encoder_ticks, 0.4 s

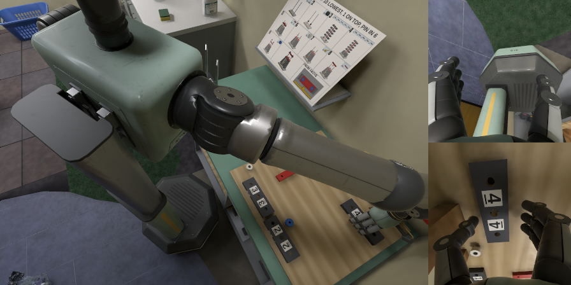R joints 67 78 -110 46 -54 24 -84, 311 -786 876, -1 1 -100, -88 48 1, 74, tips 0 -46 145, 23 45 147, 0 45 147, -23 46 146. L joints -1 24 -106 23 0 10 -90, -22 362 471, -17 -12 -98, 96 -25 -13, 126, tips 0 76 145, 23 -74 147, 0 -74 147, -23 -74 147. Torso joints 858. Base. Camera -148 -370 1701, 43 28 -86, 57 -82 2
2810,2931,791,2566,1436,2325,1090,74,0,-46,145,23,45,147,0,45,147,-23,46,146,2035,2326,847,2306,2045,2167,1020,126,0,76,145,23,-74,147,0,-74,147,-23,-74,147,858,0,0,2048

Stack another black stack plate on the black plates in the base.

2746,2887,790,2513,1487,2366,1114,74,0,-47,145,23,45,147,0,45,147,-23,45,147,2035,2326,847,2305,2045,2168,1020,126,0,76,145,23,-74,147,0,-74,147,-23,-74,147,858,0,0,2048
